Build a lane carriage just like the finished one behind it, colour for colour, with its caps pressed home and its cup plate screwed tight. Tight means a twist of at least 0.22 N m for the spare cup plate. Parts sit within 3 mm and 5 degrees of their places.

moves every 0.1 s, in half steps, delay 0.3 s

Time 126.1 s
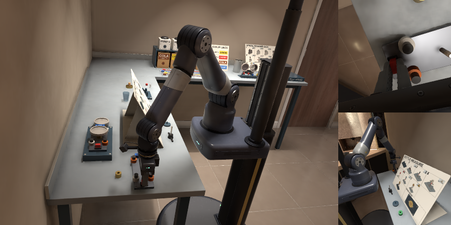C525 R495665436500600500482500598011e526534468

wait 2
R501494502
R501488502
R501478502
R501466504
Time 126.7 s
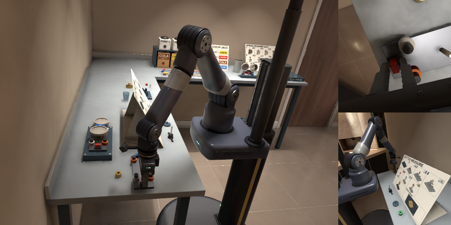C525 R495665436500600500482500598022e526534468

R501464504
R501472504
R501482502
hold
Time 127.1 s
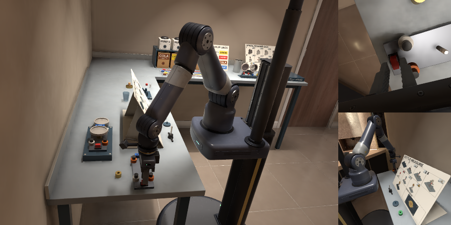C525 R494660436500600500482500598022e528531470

hold
R496494500
R487486500500498500503
R472480506
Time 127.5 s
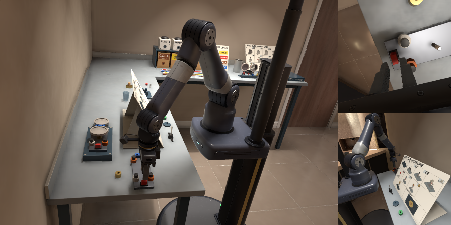C525 R495657436500600500482500598022e529529472

R457478512498500501508
R446484522
R438488534500500500505
R441490537
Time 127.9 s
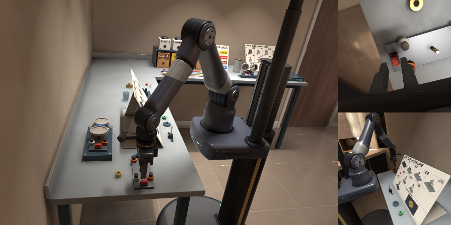C525 R491654436500600500481500598025e529529473

R448492532500500500504
R455494528
R462494525
R471494519
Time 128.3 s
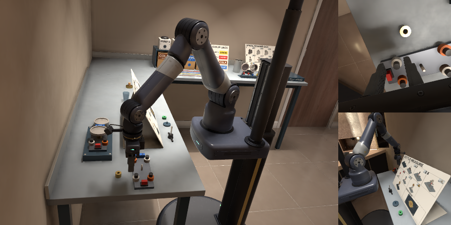C525 R479651442500600500481500598035e523530477

R478494515
R486496509
R492496507501500502503
R495498504
